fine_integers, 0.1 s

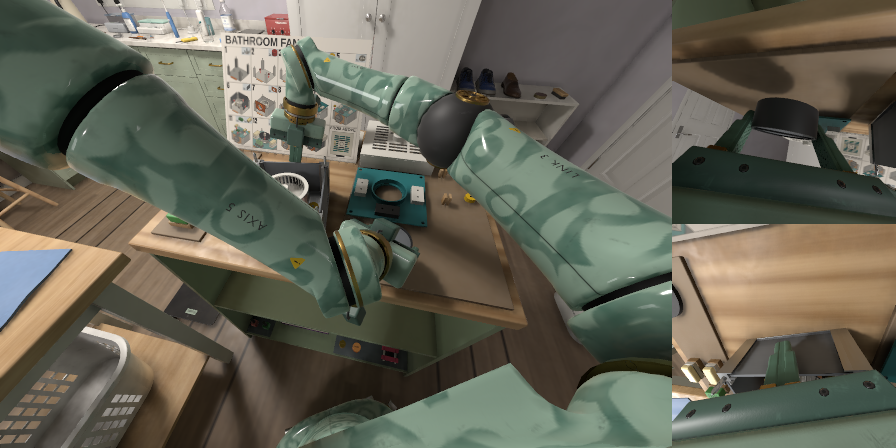R 660 -60 927, 0 22 -97, -34 -92 -21, 0. L 386 -188 926, 46 -62 -64, 80 60 0, 77. Base. Head -17 50. Camera 187 -23 1260, 61 -19 -77, -29 -96 0
66016,-6031,92653,-28741,5068,599,0,38564,-18752,92613,10316,20640,-4851,7668,0,0,0,-2957,8739

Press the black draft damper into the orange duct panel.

66034,-5987,92557,-28745,5070,607,0,37764,-17290,93691,9583,21078,-5006,6680,-15,-1,0,-2947,8739
